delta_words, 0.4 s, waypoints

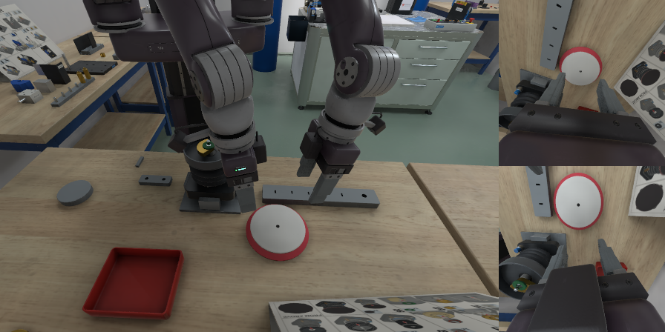R -3 336 290, 13 99 2, 18 0 -98, 60. L 129 338 313, -14 99 -2, 18 1 -98, 60. Base. Camera 499, 1 68 73, 100 -2 0

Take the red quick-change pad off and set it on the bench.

R right 28 down 112 near 6 tipaway 0 L left 7 down 111 near 12 tipaway 0 B500500500
